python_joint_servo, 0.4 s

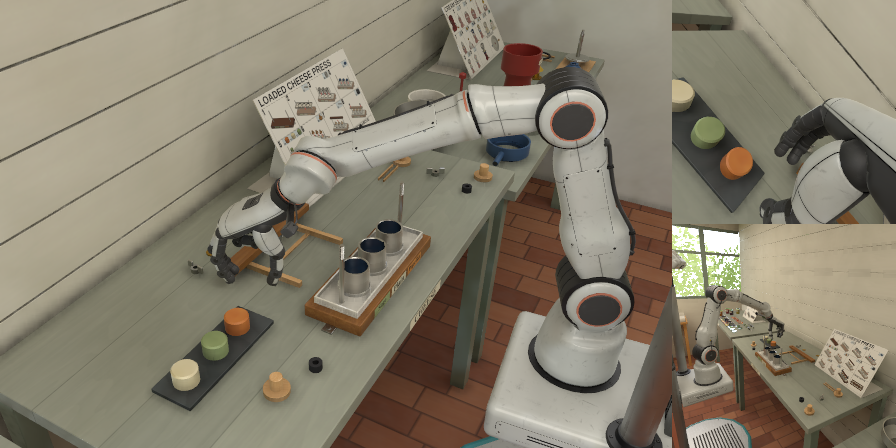R joints -16 11 103 -23 35 4, 669 164 955, 1 -8 -100, 98 18 0, 61, tips 21 25 177, 34 107 178, 8 108 178, -14 57 93, -30 55 84. Torso joints 419. Camera 95 1032 1772, 34 -75 -56, -91 -41 0
arm.servo_j([-0.280, 0.195, 1.794, -0.393, 0.612, 0.078])
arm.gripper.move(0.061)
arm.move_thumb(0.021, 0.025, 0.177)
arm.move_index(0.034, 0.107, 0.178)
arm.move_middle(0.008, 0.108, 0.178)
arm.move_ring(-0.014, 0.057, 0.093)
arm.move_little(-0.030, 0.055, 0.084)
torso.move(0.419)

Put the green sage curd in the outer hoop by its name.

arm.servo_j([-0.391, 0.321, 1.691, -0.357, 0.581, 0.138])
arm.gripper.move(0.060)
arm.move_thumb(0.021, 0.026, 0.177)
arm.move_middle(0.008, 0.106, 0.177)
arm.move_ring(-0.014, 0.057, 0.094)
arm.move_little(-0.030, 0.056, 0.085)
